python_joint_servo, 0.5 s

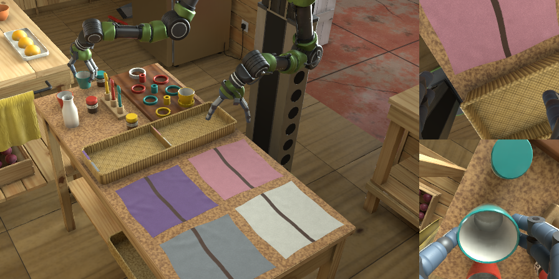R joints 13 24 77 -27 -71 -135, 640 -395 83, 0 0 -100, -57 82 0, 56, tips 0 -39 145, 12 34 146, -12 34 147. L joints 12 -29 139 28 -77 139, 338 222 126, 5 -1 -100, 86 -51 5, 126, tips 0 75 145, 12 -74 147, -12 -74 147. Torso joints 665. Base. Camera 1288 1381 1183, -47 -63 -61, -82 58 3
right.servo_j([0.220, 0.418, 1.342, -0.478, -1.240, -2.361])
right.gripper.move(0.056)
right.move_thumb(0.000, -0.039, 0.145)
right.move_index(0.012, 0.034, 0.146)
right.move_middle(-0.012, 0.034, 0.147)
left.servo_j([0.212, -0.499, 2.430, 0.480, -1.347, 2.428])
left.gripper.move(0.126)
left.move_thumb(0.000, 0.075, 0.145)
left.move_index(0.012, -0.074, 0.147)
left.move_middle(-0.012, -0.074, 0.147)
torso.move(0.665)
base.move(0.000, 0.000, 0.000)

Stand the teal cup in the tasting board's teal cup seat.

right.servo_j([0.231, 0.342, 1.621, -0.449, -1.418, -2.465])
right.gripper.move(0.041)
right.move_thumb(0.000, -0.028, 0.143)
right.move_index(0.012, 0.024, 0.145)
right.move_middle(-0.012, 0.024, 0.145)
